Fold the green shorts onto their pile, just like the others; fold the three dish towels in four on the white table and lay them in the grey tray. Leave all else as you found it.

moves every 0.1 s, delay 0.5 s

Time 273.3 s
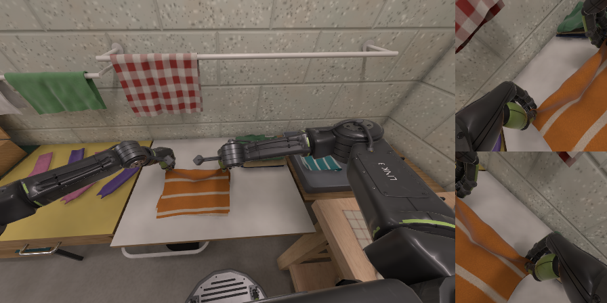C545 R497629353500600502484498599000t516541623i521556626m504555626r487548620l473551609e575561318 L441629353501600502481502402000t515457622i521443625m504446625r488448621l472447609e383571272 E492545

R500509511501500501500e496505500 L501509512
R501509511e496506500 L501509511
R501508510501500500500 L501508509
R501504505 L500504505
hold
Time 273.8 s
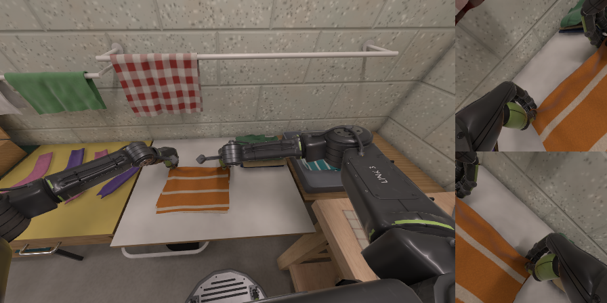C545 R497636361500600503484497599000t516541623i521556626m504555626r487548620l473551609e573565318 L441636361501600504481504402000t515457622i521443625m504446625r488448621l472447609e388575276 E492545

R501499499
hold
hold
R501499501t500510496i499492497m500496498r500502501l500501501 L501499501t501493498i500506499m500502499r500499500l500498500
R500499503t500500499i499499499m500501499r500508501l499506501 L501499503t500502501i500501500m500498500r500495500l500494500
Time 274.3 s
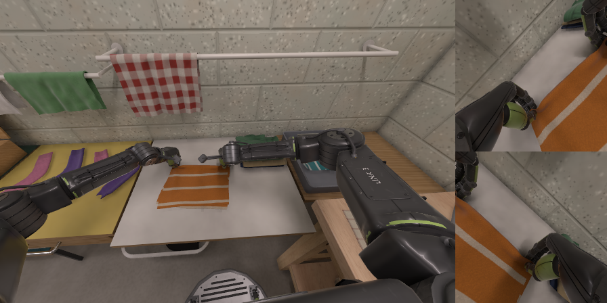C545 R497641367500600504484496599000t516541623i521556626m504555626r487548620l473551609e570567318 L441641367501600505481505402000t515457622i521443625m504446625r488448621l472447609e391577279 E492545

R500499504t499494501i500503500m500504500r500511501l500507500 L501499504t500508502i500498501m500495501r500493500l499492500
R500498504t499491501i500505500m500506500r500508500l500511500 L501498504t500512501i500494500m500492500r500492500l500494500
R501498505t499489501i500508500m500507500r500509500l500507500 L501498505t500512501i500493500m500493500r500493500l500493500
R501498507t500493501i500505500l500507500 L500498506t500506500r500495500
R501499507t500494500i500506500m500506500r500508500l500507500 L500499507t500506500i500494500m500495500r500493500l500493500
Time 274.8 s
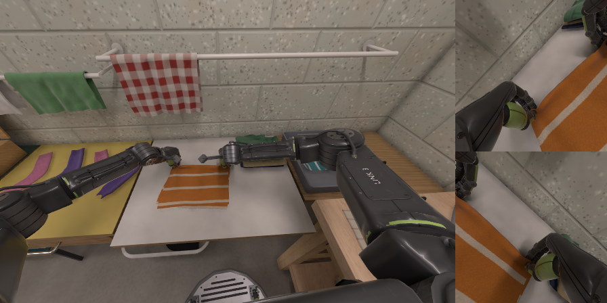C545 R497641367500600504484496599000t516541623i521556626m504555626r487548621l473552609e571567318 L441641367501600505481505402000t515457622i521443625m504446625r488448621l472446609e392577279 E492545

R500499507t500495500i500505500m500505500r500506500l500507500 L501499507t500505500i500494500m500494500r500493500l500493500
R500498505t500495500i500505500m500505500r500505500l500506500 L501498505t500505500
R500495503t500495500i500504500m500504500r500504500l500504500 L501495503t500505500i500496500m500495500r500496500l500495500
R500489501501499501500i500503500m500503500r500503500l500503500 L501490502500502500500
R499484500501497501500t500497500i500503500m500503500r500503500l500503500 L501486501500505500500t500503500i500497500m500497500r500497500l500497500
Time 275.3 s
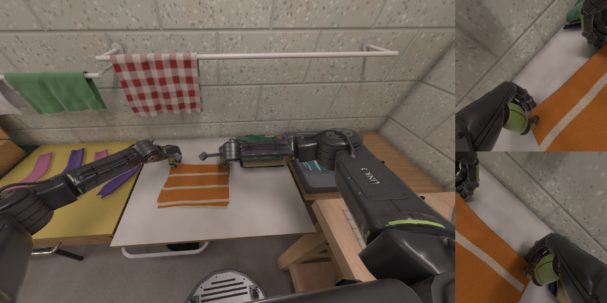C545 R497641370500600504484496599018t515530624i521563625m504563625r487563621l472564609e569567318 L441641370501600505481505402018t515470624i521437625m504437625r488437621l472436609e393577281 E492545

R499481499500496500500 L500483500500506500500
R500481500500495500500t501498500i500502500m500502500r500502500e503487501 L500482500500507499500t500502500r500498500e498488503
R500486500501494500500 L501485499500509499500m500499500
R501492499501494500500i500501500m500501500r500501500l500501500 L502488498500509500500i500499500r500499500l501499500
R501495498500492500500t500499500 L505491494500510501500
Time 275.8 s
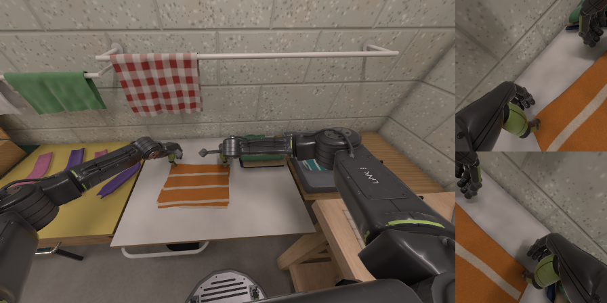C545 R497639373499600505484495599031t515524624i521570625m504570625r487570621l473573609e569566319 L441639373501600505480505402032t515476624i521430625m504430625r488429621l472427609e395576283 E492545

R501495498500491500500i500501500m500501500r500501500l500501500 L509492490499512501500t500501500i500499500m500499500r500499500l500499500
R501496497500489500500 L514493485499514500500l500499500
R501497496500487501500t500499500l500501500 L518493481499516500500i500499500
R501497496500486501500 L520494478499517501500l500499500
R501497496500485500500m500501500r500501500 L522495476498518501500t500501500m500499500
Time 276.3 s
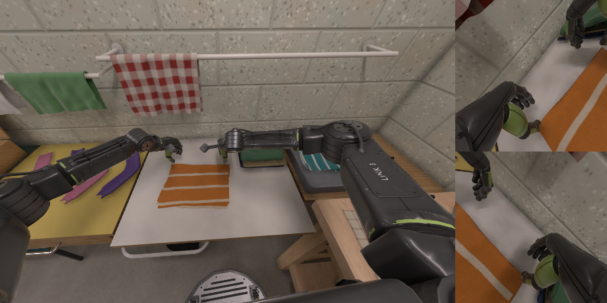C545 R496632373499600506475494597036t515521624i521572625m504573625r487573621l473575609e572562319 L441632374502600505467506406036t515479624i521428625m504428625r487427621l472426609e393572283 E492545

R501497496500484500500 L523495475498519501500
R502498496500484500500e505493499 L524495475499519501500
R502499495500484500500e502491500 L524496474499519501500
R500498495500484500500t500499500i500501500l500501500e501494500 L524497474498519500500r500499500
R500498496500485500500 L524497477499518500500
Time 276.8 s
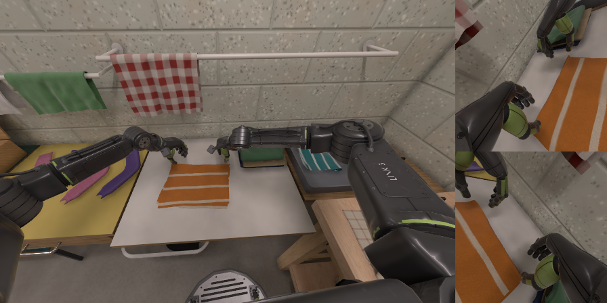C545 R496630372497600505454494589038t515520624i521573625m504574625r487574621l473576609e576560318 L449628366502600503442504419038t515480624i521426625m504427625r487426621l473424609e392571282 E492545

R501499496500486500500 L522499478499517501500
R501498497500487501500 L520498480500517501500
R501499497500487501500 L519499480500517500500
R501501496500487500500 L519501481500516500500
R500501497500487500500 L518502482500515500500e508501507
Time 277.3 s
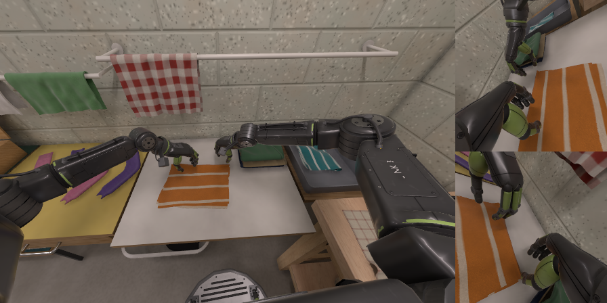C545 R496630370496600504430494571039t515520624i521574625m504574625r487575621l473576609e579557317 L461627352501600501417501444040t515480624i521426625m504426625r487426621l473424609e392571282 E492545

R500501497500487500500 L519503481500516500500
R500502496500487500500 L518503482501516500500
R500502497501487500500 L518505482501516500500
R500502497501487500500 L518506482501516500500
R500503497500487500500 L518507482501516500500
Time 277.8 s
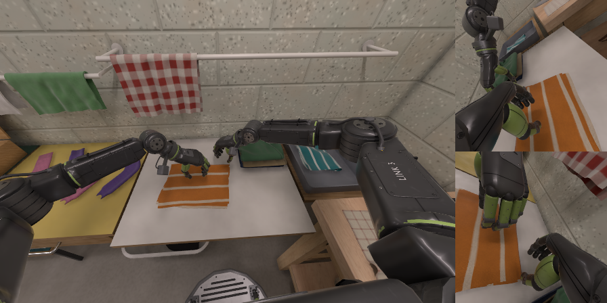C545 R497630369495600503415494552040t515519624i521574625m504574625r487575621l473577609e580559317 L471627342500600501404500472040t515480624i521426625m504426625r487425621l473424609e394573284 E492545

R500504497500487500500 L518507482502516500500
R500504497500488500500 L517508482502516499500
R500504497500488499500e489505502 L517509483502515499500
R500504497500488499500 L518510483501515500500
R499504497500488500500 L517509484502515500500
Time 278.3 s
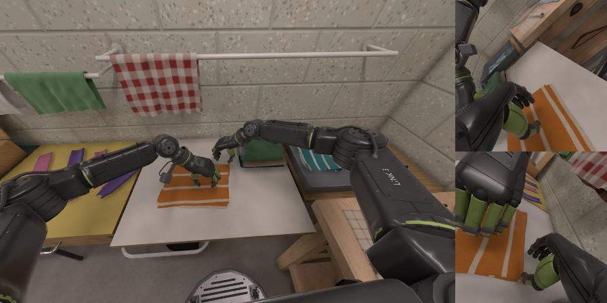C545 R496631368494600502405494529040t515519624i521574625m504574625r487575621l473577609e579565316 L481629332500600502400500502040t515480624i521426625m504426625r487425621l473424609e399575287 E492545

R500503498500493500500 L510505490501509499500
R500500499
L500499499500500500500
hold
hold
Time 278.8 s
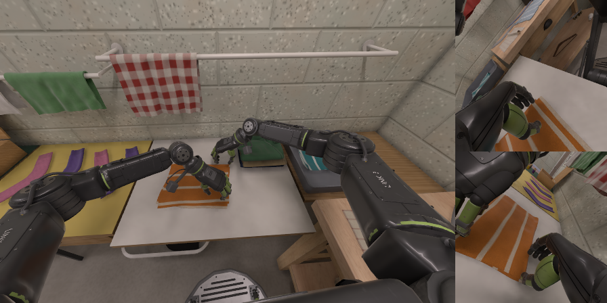C545 R496634367495600500400495507040t515519624i521574625m504574625r487575621l473577609e575570317 L491635324502600505405500531040t515480624i521426625m504426625r487425621l473424609e406579290 E492545

L499499499
R500500499 L499501499
R500503499 L499503500
R500505500 L499505501
R500507500 L499506501
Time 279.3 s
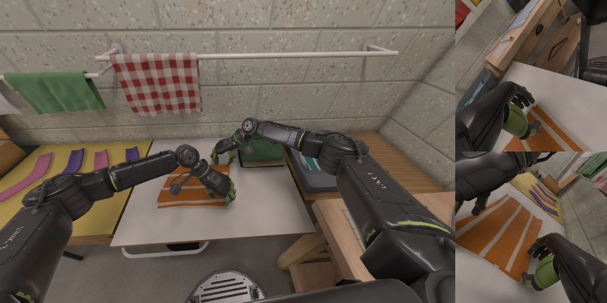C545 R496635367495600500400495500040t515519624i521574625m504574625r487575621l473577609e573571317 L494636321503600506408500538040t515480624i521426625m504426625r487425621l473424609e408580291 E492545

R500507499500499500500 L499507501
R500508499 L499507501e502500501
R500507500501500500500 L499506500
R500506500 L499505500501501500500
R500503499 L499503500
L500501500
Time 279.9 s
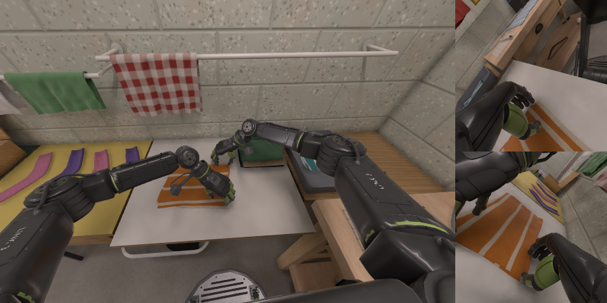C545 R496637367495600500400495500040t515519624i521574625m504574625r487575621l473577609e572573317 L493638322503600506408500538040t515480624i521426625m504426625r487425621l473424609e408582291 E492545

hold
R500499499
hold
R500501499 L500500499
R500503499 L500503499
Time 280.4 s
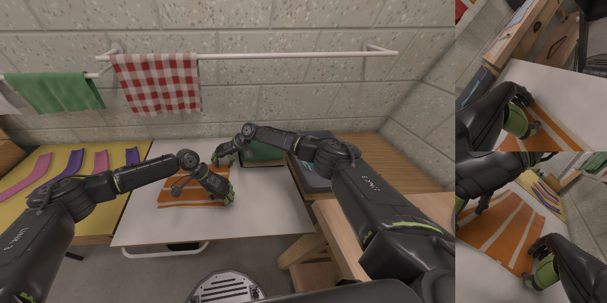C545 R496641367495600500400495500040t515519624i521574625m504574625r487575621l473577609e571575316 L493642323503600507408500539040t515480624i521426625m504426625r487425621l473424609e409582291 E492545

R499503499 L500504499
R499502499 L500503499
R500502499 L499503499
R500503499
Li500499501
R501504499 L499502500m500499501
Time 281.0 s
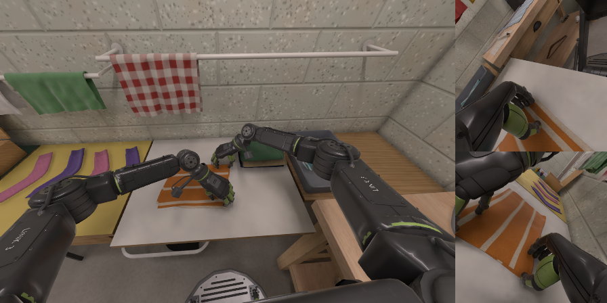C545 R496642367495600500400495500040t515519624i521574625m504574625r487575621l473577609e570576316 L493643323503600507408500539040t515480624i521426625m504426625r487425621l473424609e409583291 E492545

Lt501501501i500498501
hold
hold
hold
R500503498i500499500r500497500l500496500 Lt500498500i500501500m500501500r500505500l500504500
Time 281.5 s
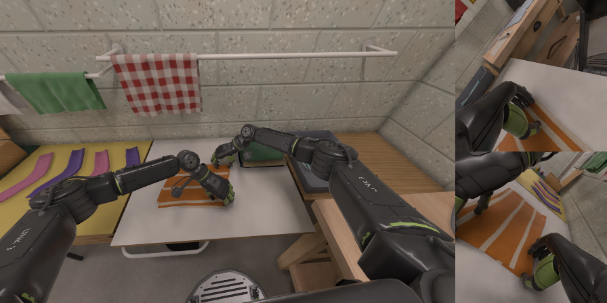C545 R496643368495600500400495500041t515519624i521574625m504574625r487575621l473577609e569576317 L493643323504600507408501539039t515480624i521427625m504426625r487425621l473424609e409583291 E492545

Rt500508499i500496499m500498499r500494500l500494500 Lt500494499i500503500m500502500r500507500l500506500
R499503498500500502500t501515497i500492498m500496499 L498502500t501489498i500506499m500503499l500506500
R498503498t501521496i500490498m501494499 L497502500t501483496i500510498m500505499r500504500
R498502498500500502500t501516496i500492498m500495499r500498500l500497500 L496502500t501482495i500511497m500506498l500502500
R497501499t501510497i500493499m500495499r500496500l500496500 L496502500t501486496i500509498m500505499r500503500l500503500
R497500499500500502500t501506499i500495500m500495500r500495500l500495500 L496501500i500506499m500504500r500503500l500503500
R497500499i500496500m500496500 L497501500t500496499i500504500m500504500r500504500l500504500
R498501499500500501500t500504500i500496500m500496500r500496500l500496500 L497501500t500496499i500504500l500503500
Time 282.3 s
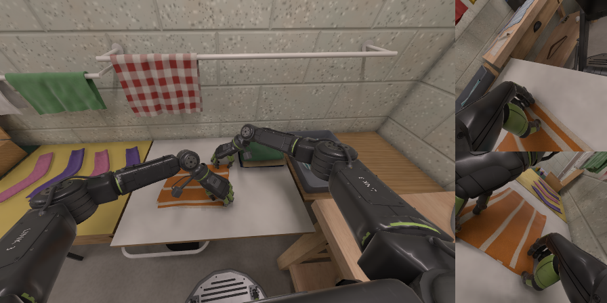C545 R496643368494600500400494500032t515525623i521570624m504573625r487570621l473572609e569576317 L493643323504600506408501539033t515475624i521428625m504427625r487431621l472429609e409583291 E492545

R498502498500500501500t500504499i500496499m500496499r500496500l500496500 L497502500500500501500t500496499m500503500r500503500l500503500
R498502498500500501500t500505499i500496500m500496500r500496500l500496500 L496502500t500495499i500504499m500503500r500503500l500503500
R497502499500500501500r500497500l500497500 L496502500m500503500
R497502499500500501500t500506498i499496499m500497500r500498500l500497500 L495503501t501495499i500505499m500503500r500502500l500502500
R497503498500499501500t500507498i499495499m500497500r500497500l500497500 Lt501494498i500506499m500503500r500502500l500502500
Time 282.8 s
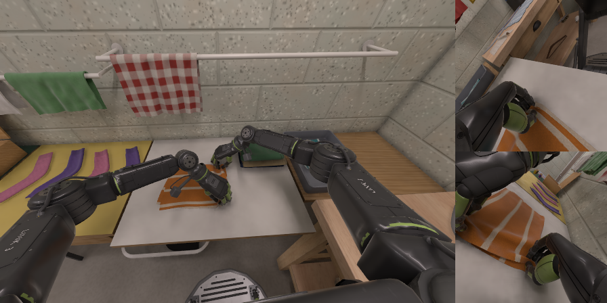C545 R494644368491600500400491500005t517542620i521559623m504565624r487564621l473566610e569578316 L491644324503600507408501539005t516458620i521440623m504435623r487436622l472433609e409583290 E492545

R497503498500499501500 L495503501r500502500
R497503498500500501500t500508497i500494498m500497499 L495503501t500493498i499507499m500503500r500502500l500502500
R497503498i500493498m500496499r500498500l500498500 L495503500i499507498m500503499r500502500
R497503499499500501500t501509497 L495503500t501492497i499508498m500504499r500502500l500502500
R496503499 L495503501t501491497r500502500l500502500
